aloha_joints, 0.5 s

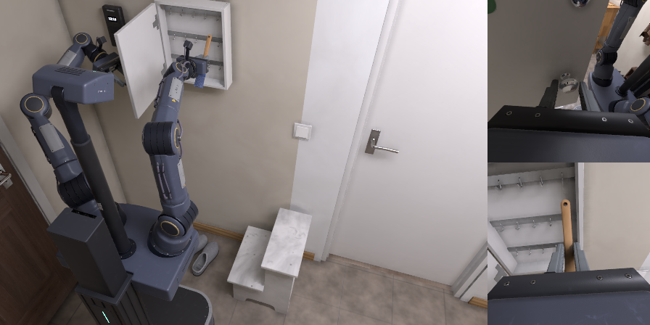R joints -86 22 -69 84 -50 25 -127, 589 -103 1459, 98 -4 -20, -4 -100 0, 17. L joints 40 34 74 56 12 104 -71, 438 168 1396, -23 -87 -45, -96 26 -1, 36. Torso joints 595. Camera -619 -662 2156, 69 23 -69, 31 -95 0
[0.695, 0.588, 1.285, 0.985, 0.206, 1.823, -1.232, 0.33, -1.500, 0.389, -1.202, 1.464, -0.876, 0.435, -2.213, 0.15, 0.595]

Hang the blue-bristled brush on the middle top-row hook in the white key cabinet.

[0.701, 0.580, 1.284, 0.996, 0.208, 1.824, -1.226, 0.00, -1.386, 0.410, -1.050, 1.292, -0.802, 0.482, -2.321, 0.00, 0.595]
